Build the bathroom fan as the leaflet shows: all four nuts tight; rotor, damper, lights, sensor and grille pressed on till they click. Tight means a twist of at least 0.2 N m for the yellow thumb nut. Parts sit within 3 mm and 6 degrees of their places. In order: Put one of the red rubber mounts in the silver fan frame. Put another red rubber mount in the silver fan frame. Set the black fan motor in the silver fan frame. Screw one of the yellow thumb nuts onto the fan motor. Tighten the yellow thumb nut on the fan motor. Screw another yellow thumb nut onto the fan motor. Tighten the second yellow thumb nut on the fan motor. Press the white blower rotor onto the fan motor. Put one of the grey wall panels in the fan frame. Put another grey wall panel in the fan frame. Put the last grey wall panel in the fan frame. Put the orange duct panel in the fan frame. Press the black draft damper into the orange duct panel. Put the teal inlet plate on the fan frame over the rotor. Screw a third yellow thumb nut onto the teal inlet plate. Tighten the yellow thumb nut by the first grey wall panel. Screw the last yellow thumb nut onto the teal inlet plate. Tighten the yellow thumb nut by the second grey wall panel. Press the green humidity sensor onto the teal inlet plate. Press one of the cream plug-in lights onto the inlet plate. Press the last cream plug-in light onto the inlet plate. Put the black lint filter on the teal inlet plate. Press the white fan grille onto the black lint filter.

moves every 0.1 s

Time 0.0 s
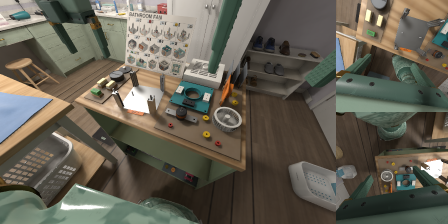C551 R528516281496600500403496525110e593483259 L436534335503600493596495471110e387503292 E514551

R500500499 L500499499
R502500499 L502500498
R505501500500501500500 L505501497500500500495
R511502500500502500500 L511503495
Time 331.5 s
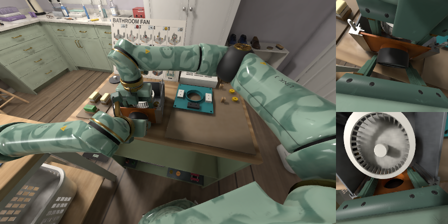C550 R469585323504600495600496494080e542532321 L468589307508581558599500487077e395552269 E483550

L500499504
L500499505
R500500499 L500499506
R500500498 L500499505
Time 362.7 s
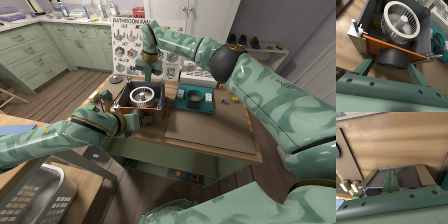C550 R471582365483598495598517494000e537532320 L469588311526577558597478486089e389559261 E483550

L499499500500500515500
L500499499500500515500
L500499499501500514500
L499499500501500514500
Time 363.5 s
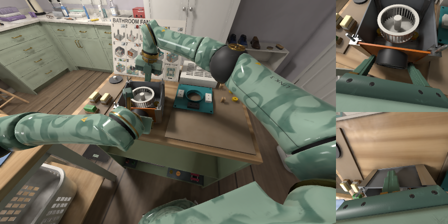C550 R471582365483598495598517494000e537532320 L468588311493580560598518487089e403548275 E483550

L499498500500500514500
L500498500501500514500
L500498499501500515500
L500498499501499515500
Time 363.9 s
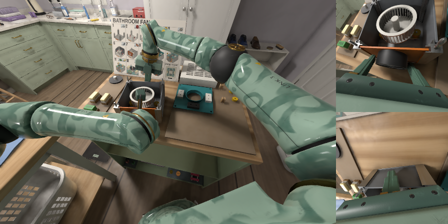C550 R471582365483598495598517494000e537532320 L467587311475575561590541487089e411540281 E483550

L500499499501499514500e526471511
L500499499500500514500e527468509
L500499499500500512500
L500499499500500508500
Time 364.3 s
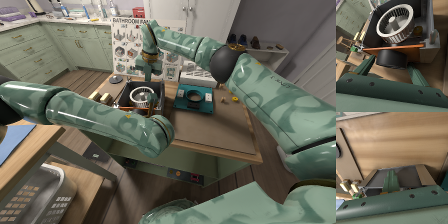C550 R471582365483598494598517494000e537532320 L466587311461569561582557488089e422529284 E483550

L500499499500500504500
hold
hold
hold
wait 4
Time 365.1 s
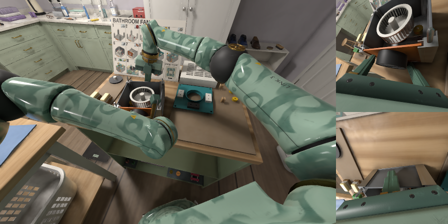C550 R471582365483598495598517494000e537532320 L466587311458567561578561488089e424527285 E483550

L500500499500500497500
L500500500500500494500
L500500500499500490500
L501500500499500487500
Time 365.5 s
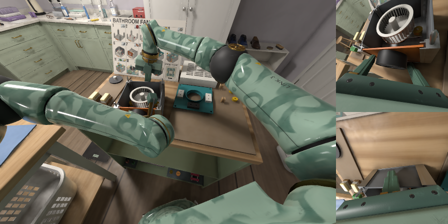C550 R471582365483598495598517494000e537532320 L466587311462569561582556488089e419530284 E483550

L500501499499500486500
L500501499500500486500
L501501499500500486500
L501501500500500486500e478521489
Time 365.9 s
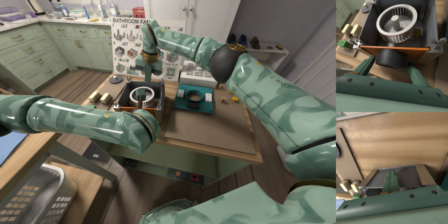C550 R471582365483598495598517494000e537532320 L467588311476576560592538488089e410537280 E483550

L501500500499501486500
L500500500499501486500
L501500500500500486500
L501500499500500486500
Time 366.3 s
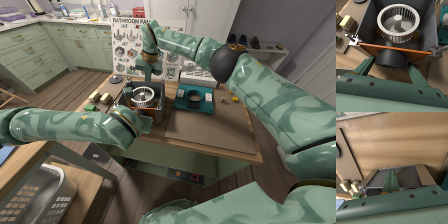C550 R471582365483598495598517494000e537532320 L468588311495580559598515487089e401545275 E483550

L501500499499500486500
L500500499499500486500
L501500499500500486500
L501500499500500486500
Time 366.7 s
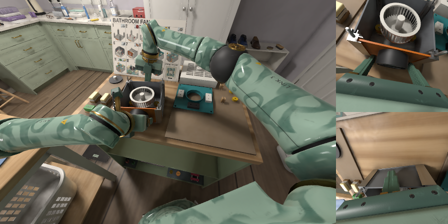C550 R471582365483598495598517494000e537532320 L469588311512580558599495487089e394551268 E483550

L501500500499501489500
L501500500499501492500
L501500500500500496500
L500500499
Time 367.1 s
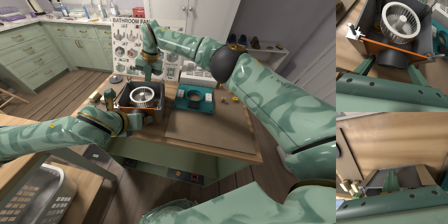C550 R471582365483598495598517494000e537532320 L469588311522579557598483487089e390554264 E483550

hold
hold
L500499499500500500497
hold
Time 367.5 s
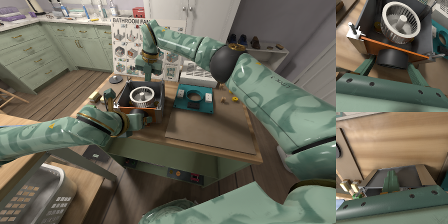C550 R471582365483598495598517494000e537532320 L469588311522579557598483487086e390554264 E483550

L501500500500500500497
L501500500
L500500499500500500497
L500499499
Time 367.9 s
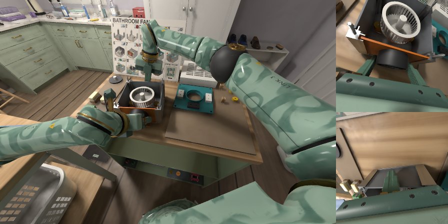C550 R471582365483598495598517494000e537532320 L469589311522579557598483487080e390554264 E483550

L500499499500500500497
hold
L500499500500500500497
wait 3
L500500499501500501500
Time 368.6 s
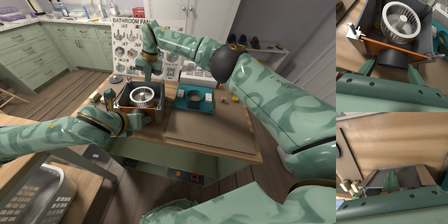C550 R471582365483598495598517494000e537532320 L469588311522579557598483487077e390554264 E483550

L500500499501500502500
L500500499500500504500
L500500500500500506500
L500501500500500507500
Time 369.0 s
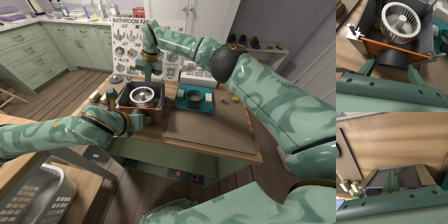C550 R471582365483598495598517494000e537532320 L469588311518580558598487487078e391553266 E483550

L500501500501500507500
L500500500501500507500
L500499500500500507500
L500498499500500505500
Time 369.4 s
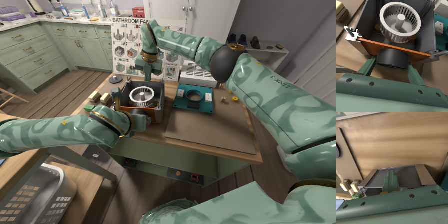C550 R471582365483598495598517494000e537532320 L468589311509581558599498487077e394551269 E483550

L500499499501500503500
L500500499501501502500
hold
hold
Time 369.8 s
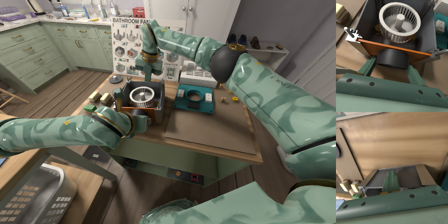C550 R471582365483598495598517494000e537532320 L468589311508581559599500486077e395550270 E483550

hold
hold
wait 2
L500499500
L500499500500500500490
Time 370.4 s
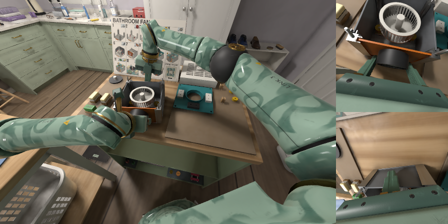C550 R471582365483598495598517494000e537532320 L468589311508581559599500486077e395550270 E483550

R500496500 L500499499500500500490
R500492500 L501499498500500500490
R500486499 L501499496
R500480499 L500499493
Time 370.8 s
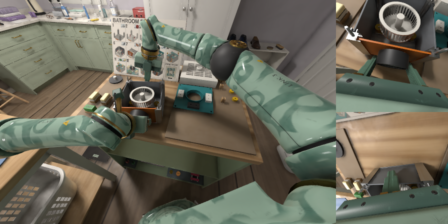C550 R471579365483598495598517494000e537530320 L468589310508581558599500486077e395550270 E483550

R501471500 L500499491
R503465500500499500514 L500500490
R510464498500497499507 L500500489
R519468495501494498514 L500499488
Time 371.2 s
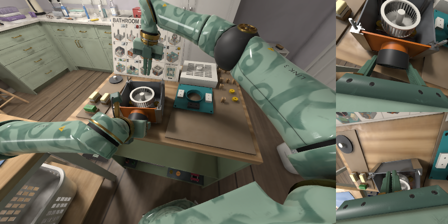C550 R474564365484599494599516497004e537522319 L468589306508581559599500486077e394550269 E483550

R528478491502489497500 L501499489
R535488487503486496514e538493505 L501500490
R540495485503485495500 L502499492500503503500
R542498484502484495510 L504498493501507505500
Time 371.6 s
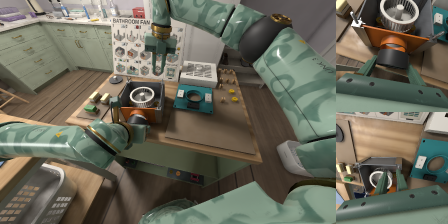C550 R486560361490599497598511514024e552518321 L468589303508581558599501485077e394549269 E483550

R543498482502484495500 L507497494501511508500
R542497482503484495510 L509497496502513510500
R542496482503484494500 L510496497502514510500
R541497482502484494509 L510496497502515510500
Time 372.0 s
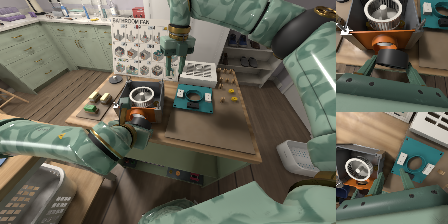C550 R506559352498600500592501539053e570516319 L471588301508580559592516465077e397548272 E483550

R541498482502484495500 L510496497501515510500
R541500482502485496509 L510496498502515511500
R543501481501487497500 L511496498502515511500
R545503481500489499509 L511497497502515510500
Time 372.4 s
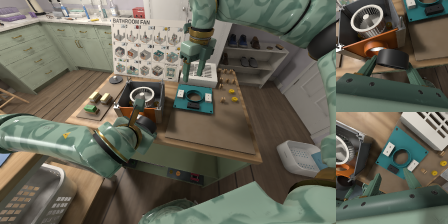C550 R524559345503600503582496557071e586514314 L474586301509580559578531446077e400545274 E483550

R545505480499490500500 L510497497501515510500
R544506480499490500509 L510497497501515510500
R543506480499490499500 L511497497502514510500
R543506480499490499507 L511497497502515510500
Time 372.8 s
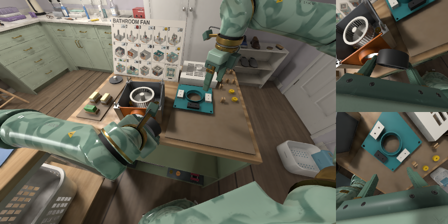C550 R542561337502600503573496569087e604517304 L478585300510580559559543432077e403543276 E483550

R541505481500490500500 L511496497502515511500
R537504482500491500504 L511496497502515510500
R530503485499493499500 L511497497502515510500
R524503488499495499500 L510497497502514510500
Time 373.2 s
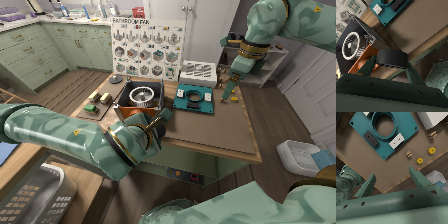C550 R556563330502600503564496577091e616521293 L482583300510580559536552423077e406540279 E483550

R514502493 L507498498501509507500e507485505
R505500497500499500500 Le504471504
Le504462502
Le505460500
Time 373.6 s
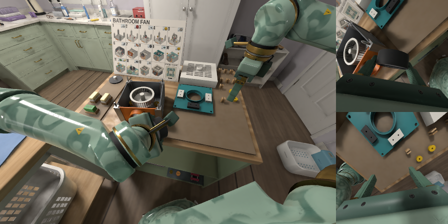C550 R559563329502600503563496578091e619522290 L483582300510580559529554421077e409530280 E483550

Le507459499
R502500499500500500504 L501499499500503501500e508468498
R504500498500499500500 L505498498501508506500e507485500
R504499498500499500497 L509496498501513509500
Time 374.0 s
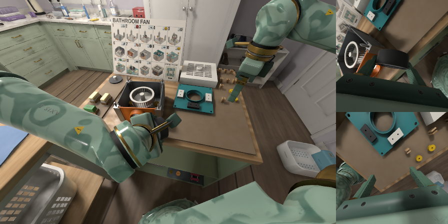C550 R559563328502600503562497578095e619522289 L484582300510580559523556420077e413517280 E483550

L512496497502515510500
R501500499 L511498497502515510500
L510497499503514510500
L509497500505514510500
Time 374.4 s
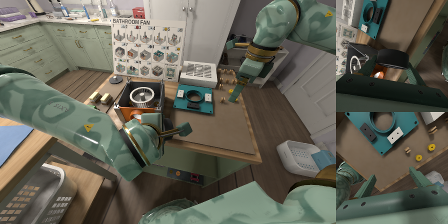C550 R560564328502600503562497578092e620522289 L488581301511580559497560420077e416516281 E483550

L508497501506514510500
L507498502507514510500
L508499503507514510500
L508499502506514510500
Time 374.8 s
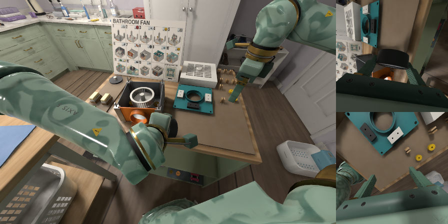C550 R560564328502600503562497578092e620522289 L492579303512575565469565430077e420515282 E483550

L508498502506514510500
L508499502506514510500
L508499502507514510500
L508499502507514510500
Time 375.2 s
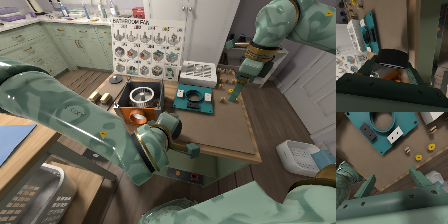C550 R560564328502600503562497578092e619522289 L496578305515571569446564445077e423514282 E483550

L509498502506514510500
L509499502506514509500
L509499502506514509500
L509499501506514510500
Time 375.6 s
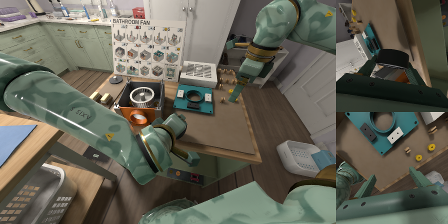C550 R560564328502600503562497578092e619522289 L500578306519568571430560461077e425512283 E483550

L509498501507514510500
L509498502507514510500
L508498502506514510500
L508498501506514510500
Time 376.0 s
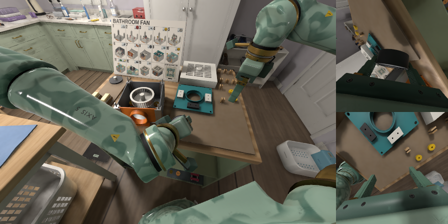C550 R560564328502600503562497578092e619522289 L505576308524564573415551483077e428510283 E483550

L508498501506514509500
L509498501507514509500
L509498501507514510500
L508499501506514510500
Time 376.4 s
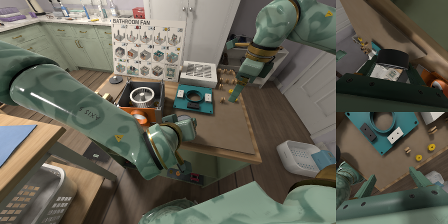C550 R560564328502600503562497578092e619522289 L510575308530561573407536508077e430508282 E483550

L508499501506514510500
L508499501506514510500
L508499501507514510500
L508499501506514510500
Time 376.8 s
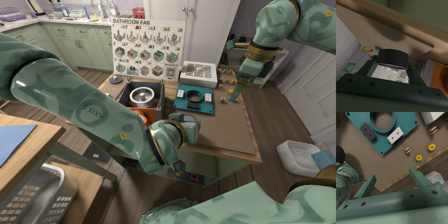C550 R560564328502600503562497578092e619522289 L514575309537559572407521530077e432505281 E483550

L508499501506514510500
L508499500506514510500
L509498500507514509500
L509499500506514509500e506494497
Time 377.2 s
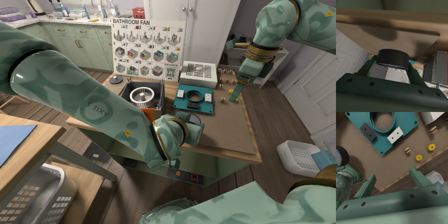C550 R560564328502600503562497578092e619522289 L519575309542558570412506548077e435501280 E483550

L508500501506514510500
L508504504505512509500
L511510509504507505500
L512517512
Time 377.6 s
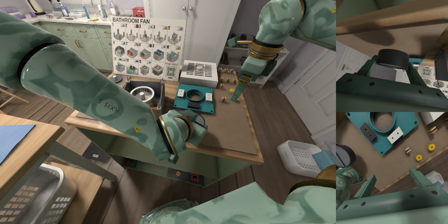C550 R560562328502600503562496578092e620522289 L524576311546559567422491562077e440499279 E483550

L511519514500501500500
L509517513
L506511509e502517506
L503507504e498515505
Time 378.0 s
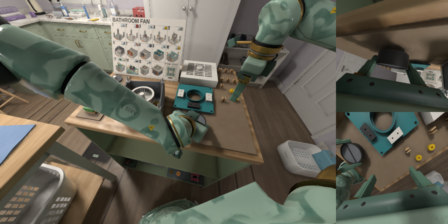C550 R560562328502600503562497578092e620522289 L528583316547559566422492562077e443507282 E483550

L501505501e496513504
L500504500e495512504
hold
L500500500
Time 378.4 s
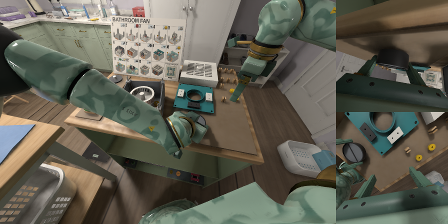C550 R560562328502600503562497578092e620522289 L528584316547559566422492562077e441511284 E483550

hold
hold
hold
hold
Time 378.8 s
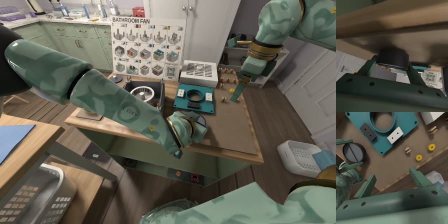C550 R560562328502600503562497578092e620522289 L528584316547559566422492562077e441511284 E483550

hold
hold
L499501500
L499503500
L500504499
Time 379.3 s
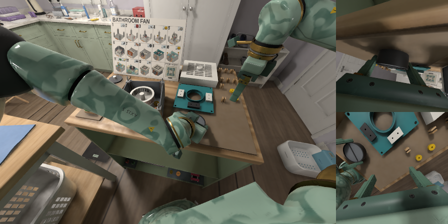C550 R560562328502600503562497578092e620522289 L528585316547559566422492562077e441512284 E483550

L500503499
hold
L500503499
hold
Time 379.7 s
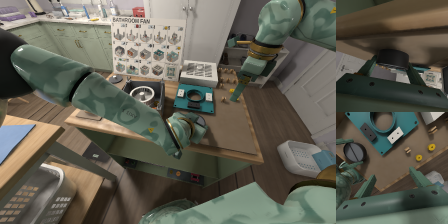C550 R560562328502600503562497578092e620522289 L528585316547558567422492562077e441513284 E483550

hold
L500502499500500502515
L500501499
L499498498
